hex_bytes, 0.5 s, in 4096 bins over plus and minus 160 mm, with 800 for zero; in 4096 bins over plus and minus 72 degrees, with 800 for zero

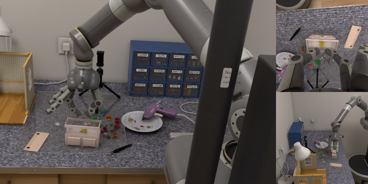R -151 630 1134, 0 100 1, -100 0 2, 15, tips 0 -20 176, 30 119 162, 0 19 178, -30 124 157. Camera 767, 3 43 90, 100 -8 0

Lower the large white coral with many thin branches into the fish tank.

79F85F7E57DC7E98DFCCA80079A8008008087F380085E801800800800
